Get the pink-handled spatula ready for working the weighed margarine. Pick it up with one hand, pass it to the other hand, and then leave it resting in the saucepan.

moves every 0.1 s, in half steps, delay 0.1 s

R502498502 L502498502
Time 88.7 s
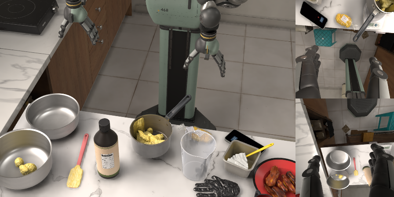C542 R426752629500600500598500479126t500425645i523574647m500574647r477574647e427679705 L554766595500600500402500521126t500576645i523426647m500426647r477426647e614692640

hold
R498496502498500500500
R490494504496500500500
R484492503492500500500
R476488503490500498500
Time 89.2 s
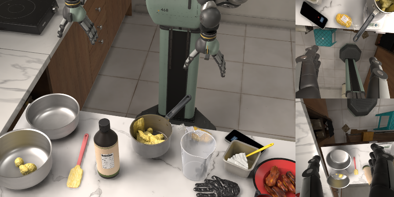C542 R424751629500600498598499479126t500425645i523574647m500574647r477574647e426680706 L554766595500600500402500521126t500576645i523426647m500426647r477426647e614692640

R470486503488498498500
R464484503486498498500e485504531
R458484505482498497500e481506539
R454482504480498497500e475512543
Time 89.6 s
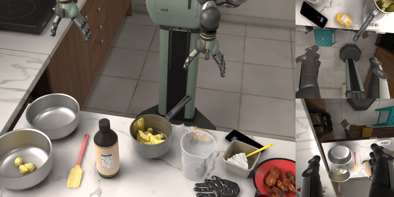C542 R417748629502599488598495480126t500425645i523574647m500574647r477574647e422681712 L554766595500600500402500521126t500576645i523426647m500426647r477426647e614692640

R448480504476498497500e470520547
R446480504474498497500e468524551
R442482506472498497500e466530555
R442484506470498497500e464536557
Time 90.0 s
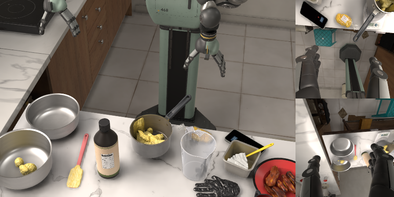C542 R405745629505596471598489483126t500425645i523574647m500574647r477574647e416685723 L554766595500600500402500521126t500576645i523426647m500426647r477426647e614692640

R442488506470498497500e462544557 L502500502
R444492506470498497500e464550553
R444498506468500495500e464556553
R446504506470502495500e466560551
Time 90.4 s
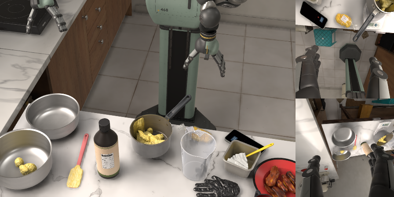C542 R392743629509586450598483488126t500425645i523574647m500574647r477574647e408694736 L554766595500600500402500521126t500576645i523426647m500426647r477426647e614692640

R452512508474504495500e469562543
R458522509478508491500e473564535
R464534511482510489500e475568531
R470544511486510488500e477566523
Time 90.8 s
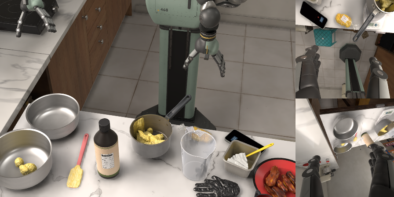C542 R381747630512575435596475488126t500425645i523574647m500574647r477574647e401708746 L554766595500600500402500521126t500576645i523426647m500426647r477426647e614692639

R478554511492510486500e479564517
R488562510497510484500e482560509
R498568506499510484500e484560503
R510568498501508484500e484562495
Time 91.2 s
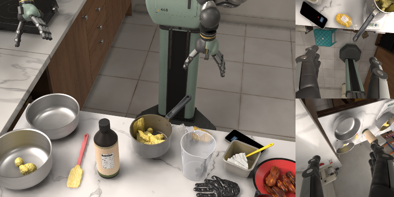C542 R377760632515570430591463483126t500425645i523574647m500574647r477574647e397722751 L554766595500600500402500521126t500576645i523426647m500426647r477426647e614692640

R520568491503504484500e484558485
R531568483505502484500e485556477
R541564475505500484500e487552468
R549558468504498486500e485552463
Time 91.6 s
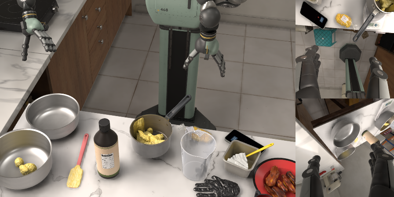C542 R382775628522569431585452479126t500425645i523574647m500574647r477574647e394734749 L554766595500600500402500521126t500576645i523426647m500426647r477426647e614692640

R555550464504496490500e487546458
R563544458504494492500e490540452
R568536456504492494500e492534450
R570530456506492494500e494526444 Le496498498
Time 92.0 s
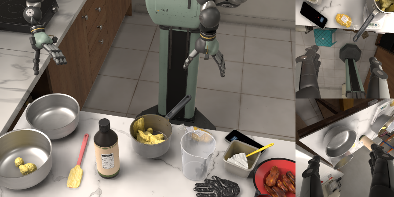C542 R394786620530570435582447480126t500425645i523574647m500574647r477574647e391743741 L554766595500600500402500521126t500576645i523426647m500426647r477426647e614692640

R570520456506492498500e496516444
R572512454504490500500e496508440
R569510458504490502500e502500444
R563506462504492506500e502492446
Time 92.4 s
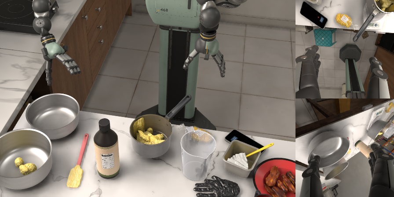C542 R409791610535572440583446484126t500425645i523574647m500574647r477574647e391747729 L554766595500600500402500521126t500576645i523426647m500426647r477426647e614692640

R559500466504492508500e504488446
R555498470504492510500e506482448
R549496474506492510500e506476448
R543492477504492512500e510472452
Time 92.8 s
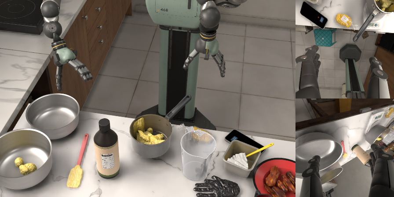C542 R421791602534576444587452488126t500425645i523574647m500574647r477574647e391744718 L554766595500600500402500521126t500576645i523426647m500426647r477426647e614691640

R537490479504494514500e510468456
R531490483504496514500e511464460
R524488487504496514500e511462466
R518488489501498516500e513464468
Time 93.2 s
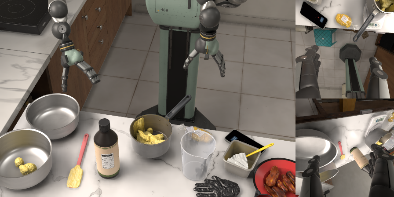C542 R428790598528581448592461490126t500425645i523574647m500574647r477574647e393737710 L554766595500600500402500521126t500576645i523426647m500426647r477426647e614691640

R514486490501498516500e513464472
R508486492502500514500e513466476
R504484494502500514500e513468478
R502484496502500514500e513468480
